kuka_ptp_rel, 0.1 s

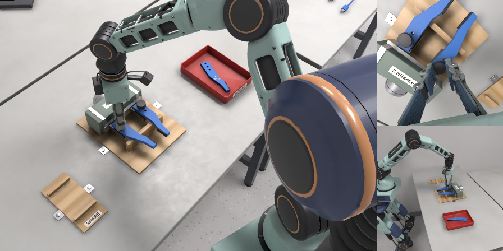R joints 10 45 40 92 -33 55 -33, 546 156 936, 0 0 -100, -96 29 0, 24. Torso joints 385. Base. Camera -110 397 1845, 48 -35 -81, -53 -84 5

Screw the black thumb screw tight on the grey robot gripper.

PTP_REL {A1 -2.19, A2 -1.09, A3 -2.97, A4 0.13, A5 2.22, A6 -0.73, A7 10.38}
GRIP(15.4)
